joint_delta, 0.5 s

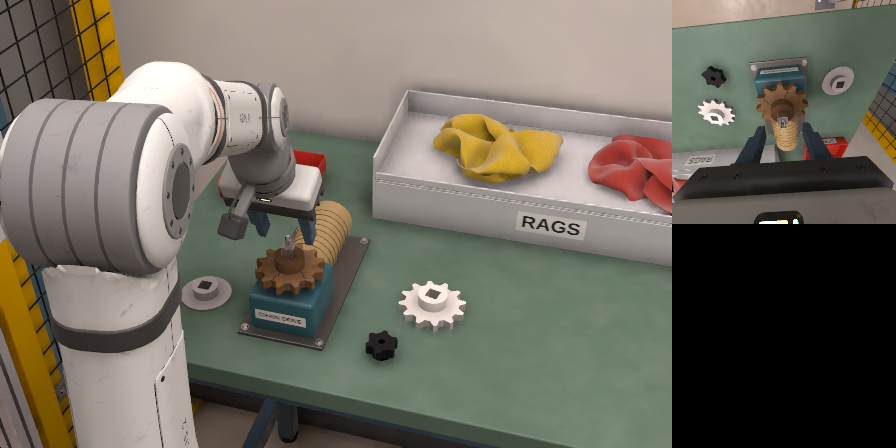R joints -18 1 118 -5 39 12, 511 134 999, 38 7 -92, -15 99 1, 52. Torso joints 379. Camera -199 -291 1612, 72 36 -59, 44 -90 -2

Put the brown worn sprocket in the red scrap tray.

R501523543487431511500
